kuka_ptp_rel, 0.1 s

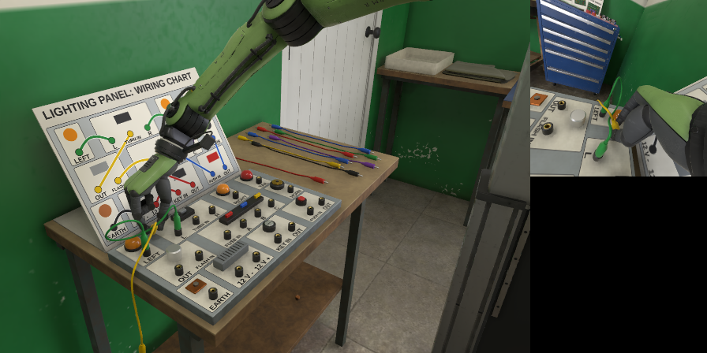R joints -45 68 53 29 93, 226 -662 870, 15 16 -98, 91 -41 7, 1, tips 15 36 124, 16 59 125, 7 44 64, -10 42 57. Torso joints 818. Camera 693 -146 1332, -77 -44 -47, -50 87 1

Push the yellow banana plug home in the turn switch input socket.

PTP_REL {A1 -0.05, A2 0.18, A3 -0.26, A4 0.56, A5 0.44}
GRIP(0.0)
SET_thumb({thumb_x 0.5, thumb_y 2.5, thumb_z -1.5})
SET_index({index_x 0.5, index_y -2.5, index_z -1.4})
